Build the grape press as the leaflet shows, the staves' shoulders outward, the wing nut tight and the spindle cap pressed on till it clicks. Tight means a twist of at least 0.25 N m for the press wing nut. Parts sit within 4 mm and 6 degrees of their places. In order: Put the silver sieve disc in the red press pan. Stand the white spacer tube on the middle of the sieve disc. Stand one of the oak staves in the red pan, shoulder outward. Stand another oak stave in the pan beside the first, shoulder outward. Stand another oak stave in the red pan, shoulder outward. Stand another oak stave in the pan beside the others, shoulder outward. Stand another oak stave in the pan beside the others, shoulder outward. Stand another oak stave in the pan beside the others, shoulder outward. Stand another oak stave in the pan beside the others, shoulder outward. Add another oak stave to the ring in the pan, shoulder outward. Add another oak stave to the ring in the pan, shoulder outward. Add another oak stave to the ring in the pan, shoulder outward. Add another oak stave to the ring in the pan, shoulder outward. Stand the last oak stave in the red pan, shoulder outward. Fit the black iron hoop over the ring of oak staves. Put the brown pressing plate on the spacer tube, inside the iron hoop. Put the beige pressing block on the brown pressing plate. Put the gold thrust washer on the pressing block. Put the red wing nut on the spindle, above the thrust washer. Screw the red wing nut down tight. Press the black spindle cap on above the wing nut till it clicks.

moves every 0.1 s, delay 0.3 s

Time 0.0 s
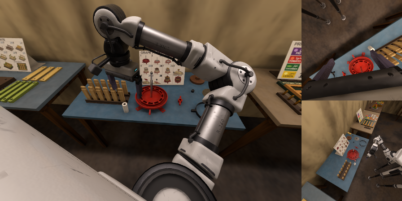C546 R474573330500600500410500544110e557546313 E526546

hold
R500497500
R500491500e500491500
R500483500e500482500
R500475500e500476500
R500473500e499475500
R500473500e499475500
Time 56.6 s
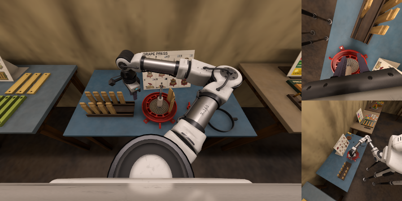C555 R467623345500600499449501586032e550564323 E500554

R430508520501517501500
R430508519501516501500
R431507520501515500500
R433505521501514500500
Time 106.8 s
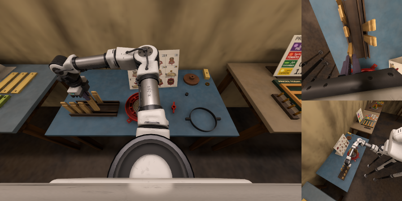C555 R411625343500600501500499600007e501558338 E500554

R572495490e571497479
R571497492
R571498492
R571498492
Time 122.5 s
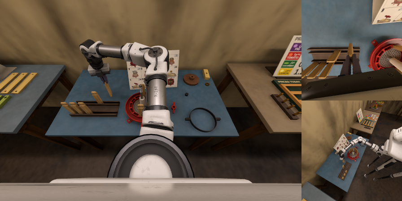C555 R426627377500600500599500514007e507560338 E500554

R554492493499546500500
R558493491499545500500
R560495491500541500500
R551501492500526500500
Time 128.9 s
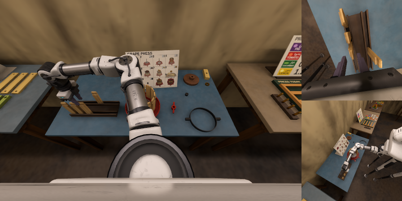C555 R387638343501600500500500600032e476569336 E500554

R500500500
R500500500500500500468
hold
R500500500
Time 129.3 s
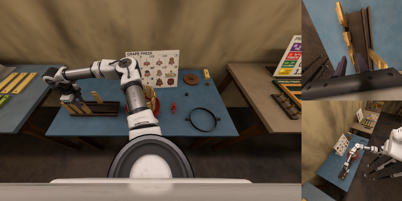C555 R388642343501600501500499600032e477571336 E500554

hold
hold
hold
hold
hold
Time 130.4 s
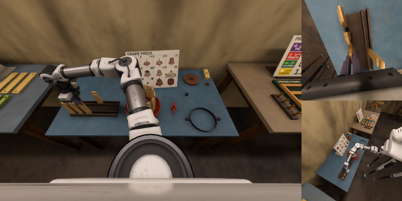C555 R388635343500600501501499600007e479566337 E500554

R573492493499514500500e571490500
R574494493499514499500e571491494
R573493492499515499500
R573494490499515499500
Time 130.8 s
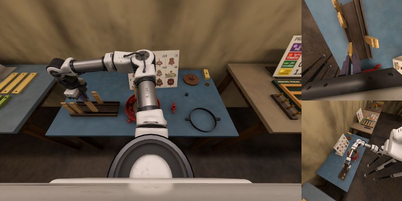C555 R409628342499600501514499599007e503562338 E500554

R574493490499515500500
R574493492499514500500
R573492494499513500500
R570493495499511499500
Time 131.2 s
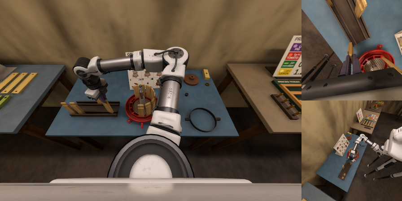C555 R438626338500600501534499594007e532558331 E500554

R557498497500507499500
R540504498
R520505499
hold
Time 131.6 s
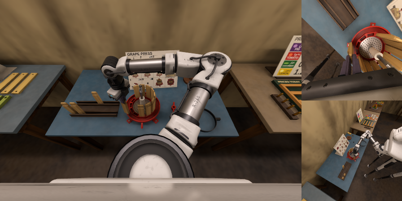C555 R463623336499600500548500588007e552556320 E500554

hold
hold
R500505502499501500500
R501510503
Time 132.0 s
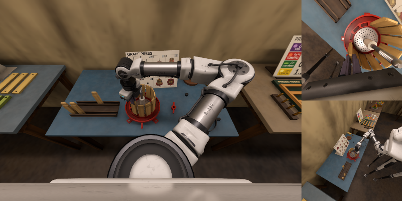C555 R474625336500600500550500587007e561557312 E500554

R501512502
R500511501
R500512500
R500513500
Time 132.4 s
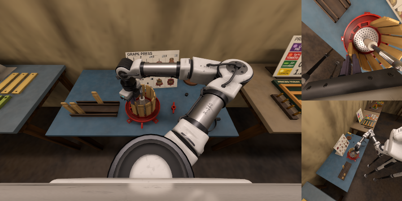C555 R474627336500600499550501586007e561558313 E500554

R500509500
hold
hold
R500500500500500500525
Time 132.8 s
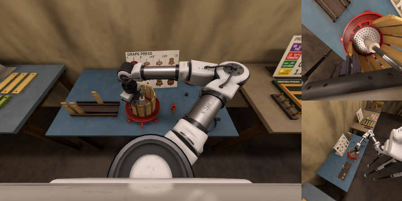C555 R474632336500600499550501586007e561560314 E500554

hold
R500499500
R500497501
R500487500e502498498
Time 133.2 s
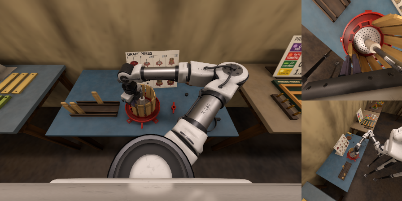C555 R474632336500600499550501586016e560560314 E500554

R497478501
R486479505500497500500
R472487512500494500500
R456496519500490500500
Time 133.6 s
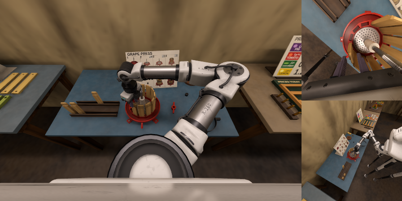C555 R474627336500600499550501586032e561559313 E500554

R446501525500488500500
R441503526500486500500
R441504525500485501500
R440506524501484501500
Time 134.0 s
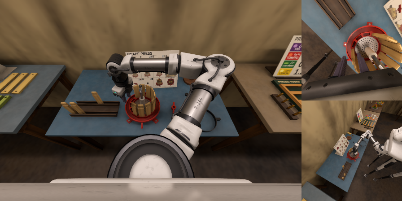C555 R459624343500600499540501592032e546558324 E500554

R439508524501484501500
R439507524501485500500
R440506525501486500500
R440506525501486501500
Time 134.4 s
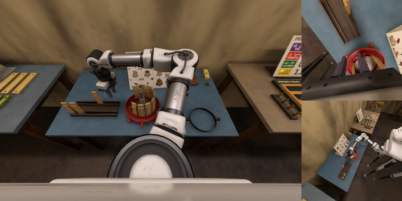C555 R438626352500600499522501598032e529560333 E500554

R442507525501488501500
R452511519501492500500
R465513512
R482510505
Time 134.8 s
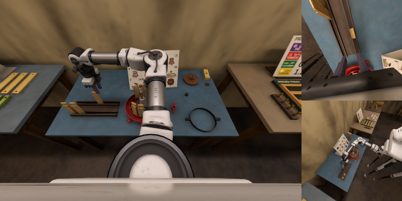C555 R411629363500600499501501600032e498565339 E500554

hold
R500501501
hold
hold
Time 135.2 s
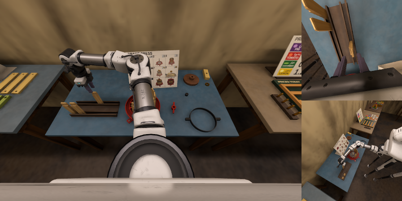C555 R401632366501600500498500600032e487568338 E500554

R499514502500501501500
R498526503501502501500
R498529503
R498520502500501500500
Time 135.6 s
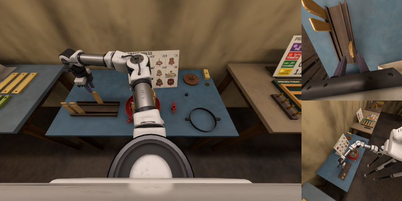C555 R401634366500600500498500600032e487569338 E500554

R500511501
hold
R500500500
R500500500500500500468
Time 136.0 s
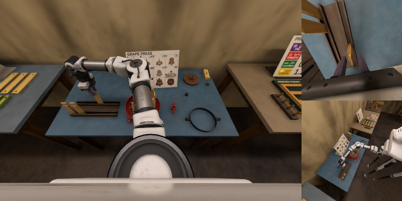C555 R401643367500600500500500600032e486573338 E500554

hold
R500500500
hold
hold
hold
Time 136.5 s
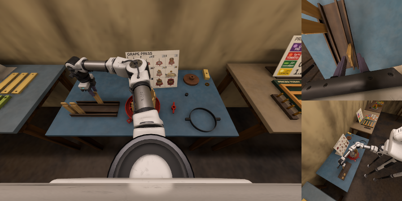C555 R401643367500600500500500600019e486573338 E500554

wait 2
R500485500
R502472500501502500500
R512467500501512500500
R525475500500523500500
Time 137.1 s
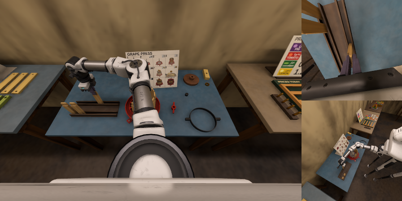C555 R401643367500600500500500600007e486573338 E500554

R536481499500534500500
R543486497499541500500
R545490496499544500500
R544494496499545500500e542493496
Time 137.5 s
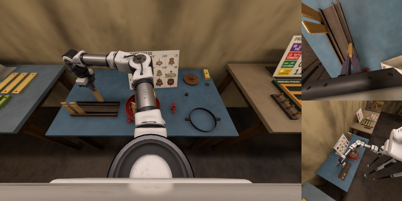C555 R407631367500600501521499598007e495566339 E500554

R542495497500545499500
R541496498499545499500
R540494499499545500500
R540493499500545500500
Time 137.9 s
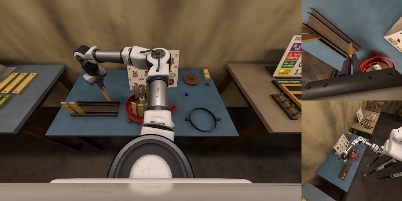C555 R425627365500600501573500568007e513561337 E500554

R542492498500544500500
R544492497500544500500
R547492497499544500500
R548494498499541500500
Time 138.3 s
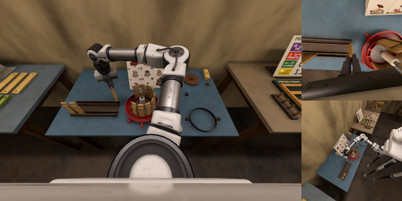C555 R441625365500600501599500512007e527556333 E500554

R543499499499528500500
R534503500500514500500
R519504500
hold
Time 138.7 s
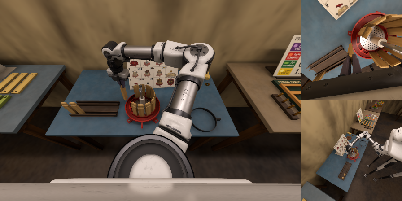C555 R459622364500600500590500456007e542552325 E500554

R500500500500500499500
R500500500
hold
R501503501
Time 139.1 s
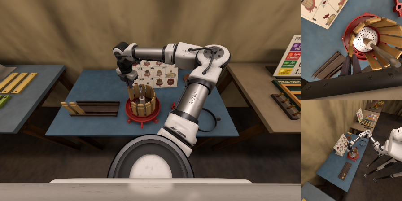C555 R466624364500600500587500450007e546552323 E500554

R501509502
R501513503
R500514502e500510503
R500514501e500510503
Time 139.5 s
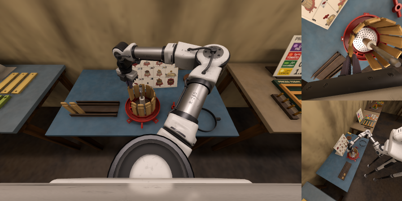C555 R467624364500600500587500450007e546552323 E500554

R499516500e498510504
R499513500
hold
R500501501
